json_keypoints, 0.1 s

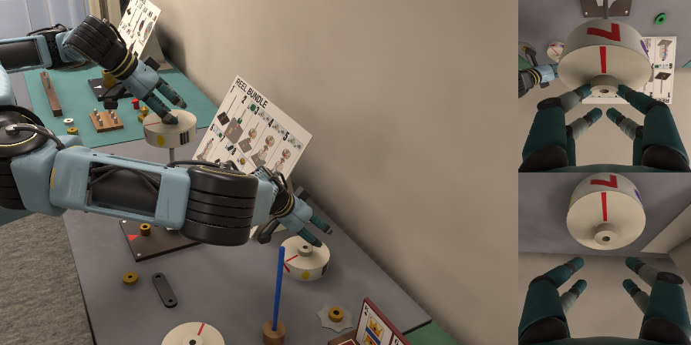R 600 -335 105, 68 -9 -73, 14 99 0, 55, tips 18 -36 131, 19 36 131, -19 35 131, -19 -35 131. L 443 -42 333, 64 -20 -74, 30 95 0, 30, tips 18 22 131, 19 -24 131, -19 -11 128, -19 10 128. Base. Camera -70 -842 768, 59 61 -53, 74 -67 5
{"right": {"points": [518.6, -323.8, 192.7, 594.8, -372.1, 105.1, 604.9, -297.5, 105.1], "thumb": [18.3, -35.6, 131.1], "index": [18.6, 35.8, 130.7], "middle": [-18.6, 35.1, 131.1], "ring": [-18.6, -35.0, 131.0]}, "left": {"points": [365.3, -17.1, 421.4, 450.0, -17.9, 332.9, 435.2, -65.3, 333.1], "thumb": [18.4, 22.2, 131.0], "index": [18.6, -23.7, 131.4], "middle": [-18.6, -11.0, 127.9], "ring": [-18.6, 10.4, 128.1]}, "base": [0.0, 0.0, 0.000]}

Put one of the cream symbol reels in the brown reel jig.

{"right": {"points": [518.7, -323.9, 192.6, 594.8, -372.3, 105.0, 605.0, -297.8, 104.9], "thumb": [18.6, -35.8, 131.1], "index": [18.6, 35.6, 130.7], "middle": [-18.6, 34.7, 131.2], "ring": [-18.6, -34.5, 130.9]}, "left": {"points": [365.8, -18.9, 412.6, 447.5, -26.3, 323.3, 437.3, -59.2, 323.4], "thumb": [18.4, 13.2, 129.0], "index": [17.6, -8.7, 126.4], "middle": [-18.6, -7.1, 126.9], "ring": [-18.6, 6.4, 127.1]}, "base": [0.0, -0.1, 0.000]}
